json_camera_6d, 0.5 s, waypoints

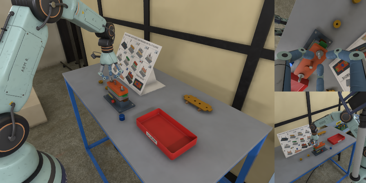R -143 -78 957, 4 84 54, 76 -37 53, 32, tips 0 -24 133, 21 11 133, -21 12 132. Base. Camera 568, -4 -84 -53
{"arm": {"position": [-0.143, -0.078, 0.957], "rotation": [-0.647, -0.387, 0.657, 0.762, -0.374, 0.529], "gripper": 0.032, "thumb": [0.000, -0.024, 0.133], "index": [0.021, 0.011, 0.133], "middle": [-0.021, 0.012, 0.132]}, "base": [0.000, 0.000, 0.000]}

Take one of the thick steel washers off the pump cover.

{"arm": {"position": [-0.140, -0.053, 0.970], "rotation": [-0.647, -0.386, 0.658, 0.761, -0.373, 0.530], "gripper": 0.032, "thumb": [0.000, -0.024, 0.132], "index": [0.020, 0.012, 0.132], "middle": [-0.021, 0.012, 0.132]}, "base": [0.000, 0.000, 0.000]}
